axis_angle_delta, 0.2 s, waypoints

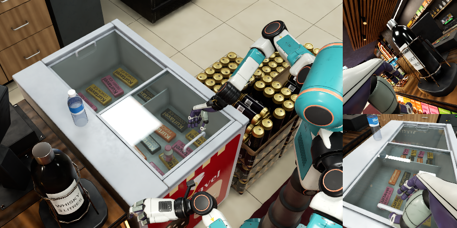R 408 -246 387, 21 57 -80, 67 -68 -31, 43, tips 15 21 122, 21 82 123, 4 76 123, -13 74 119, -27 78 107. L 590 205 528, 57 4 -82, -81 -7 -58, 55, tips 16 -12 122, 24 -82 123, 6 -82 123, -9 -31 78, -18 -32 70. Camera 466 677 1683, 3 -61 -79, -100 -4 -1

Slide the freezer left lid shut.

right position: 0.5 -0.8 3.8; rotation: 0.06 0.85 0.53 0.2; gripper: 6.3; thumb: 0.0 -1.2 0.0; index: 0.0 1.1 -0.1; middle: 0.0 1.1 0.0; ring: 0.0 1.3 0.0; little: 0.0 1.0 -0.3
left position: 0.0 0.0 0.0; gripper: 5.5; thumb: 0.0 0.0 0.0; index: 0.0 0.1 0.0; ring: -0.1 0.0 -0.1; little: 0.0 0.0 0.1
